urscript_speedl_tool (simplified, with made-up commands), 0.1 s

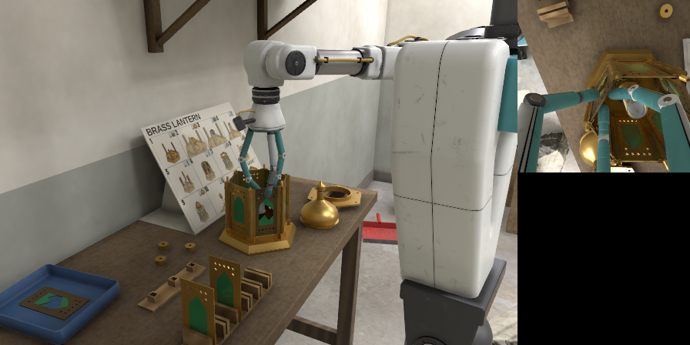R 14 361 896, 0 100 0, -29 0 96, 15, tips 0 -13 200, 12 7 200, -13 7 200. Base. Camera 511, 0 33 94, 100 1 0

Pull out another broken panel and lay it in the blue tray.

speedl(in_tool([0.000, 0.000, 0.000, 0.00, 0.00, 0.00]), a=5)
rq_move(246)
set_thumb([0.000, 0.023, 0.000])
set_index([-0.024, -0.005, 0.001])
set_middle([0.024, -0.011, 0.000])
set_base([0.000, 0.000, 0.00])
